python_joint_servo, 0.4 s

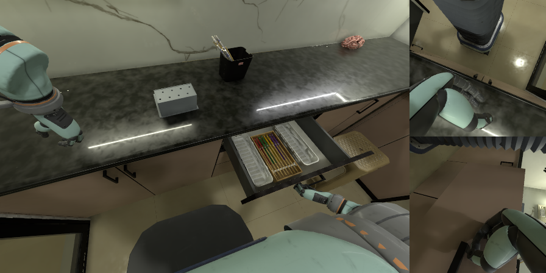R joints -31 8 50 104 124 -90 -123, 178 -491 89, 71 -29 -64, 38 93 0, 0, tips 15 34 91, 16 42 91, 5 37 52. L joints 93 72 -67 120 -132 130 92, 429 268 378, 22 74 -63, 24 59 77, 21, tips 13 -23 104, 17 -56 106, 3 -56 105. Torso joints 196. Base. Camera 159 -23 682, 51 -19 -84, -28 -96 5
right.servo_j([-0.545, 0.148, 0.876, 1.820, 2.159, -1.573, -2.151])
right.gripper.move(0.000)
right.move_thumb(0.015, 0.034, 0.091)
right.move_index(0.016, 0.042, 0.091)
right.move_middle(0.005, 0.037, 0.052)
left.servo_j([1.626, 1.252, -1.175, 2.086, -2.312, 2.266, 1.604])
left.gripper.move(0.021)
left.move_thumb(0.013, -0.023, 0.104)
left.move_index(0.017, -0.056, 0.106)
left.move_middle(0.003, -0.056, 0.105)
torso.move(0.196)
base.move(0.000, 0.000, 0.000)

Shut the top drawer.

right.servo_j([-0.405, 0.272, 0.717, 1.829, 1.952, -1.348, -2.038])
right.move_thumb(0.017, 0.049, 0.080)
right.move_index(0.019, 0.029, 0.082)
right.move_middle(0.005, 0.038, 0.053)
left.servo_j([1.623, 1.250, -1.177, 2.083, -2.313, 2.263, 1.603])
